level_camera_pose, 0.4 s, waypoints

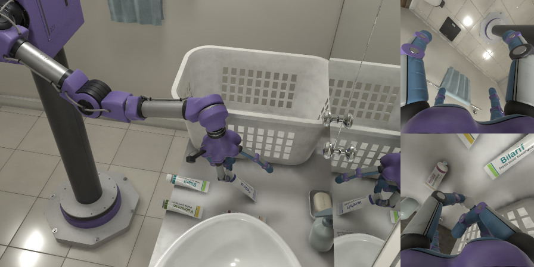R 88 1042 888, 22 97 -5, 20 0 98, 24, tips 0 -21 178, -26 0 113, 0 23 180, -140 0 161. L -223 661 1687, 0 100 0, -23 0 -97, 195, tips 0 110 179, 110 0 179, 0 -110 179, -110 0 179. Camera 1968, 0 70 72, 100 0 0
R522760472522597495520500598024t500500500i500500500m500500500r500500500 L444665672500600500477500403195t500500500i500500500m500500500r500500500

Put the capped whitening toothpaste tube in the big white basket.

R522740471534594493520500598007t500511493m502487494r500500499
